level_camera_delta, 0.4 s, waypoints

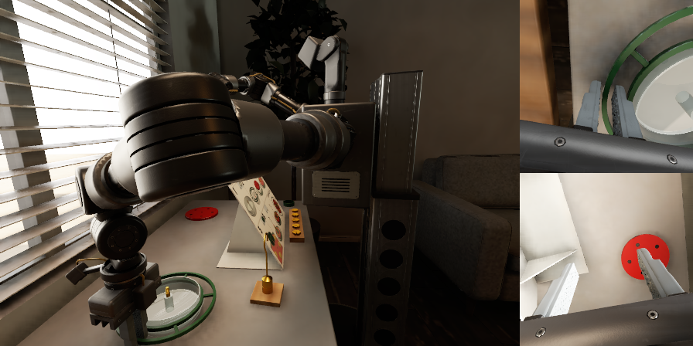R -204 125 957, -2 99 -17, -99 0 13, 70. L -239 376 373, 0 100 0, 26 0 96, 15. Base. Camera 410, -1 20 98, 100 3 0

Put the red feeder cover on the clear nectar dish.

R473578569 L498461509500497500500 B500500500
